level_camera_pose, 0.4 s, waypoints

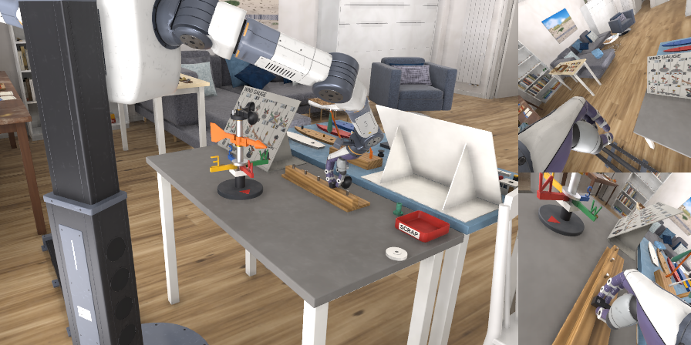R 257 542 1323, -3 100 -2, -52 0 85, 10, tips 15 35 124, 23 61 126, 6 59 125, -10 40 61, -21 40 55. L -520 86 1606, 14 99 -2, -13 0 -99, 0, tips 15 -38 125, 16 -56 126, 6 -44 74, -10 -40 66, -22 -39 59. Base. Camera 598, 0 36 93, 100 0 0
R564635581497600498448500585010t500500500i500500500m500500500r500500500l500500500 L370521651514599498487500401000t500500500i500500500m500500500r500500500l500500500 B500500500

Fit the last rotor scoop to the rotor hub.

R564634581497600498448500585000t501514495i499492497m500494497r500500496l500500498 Lt499500500r500500499
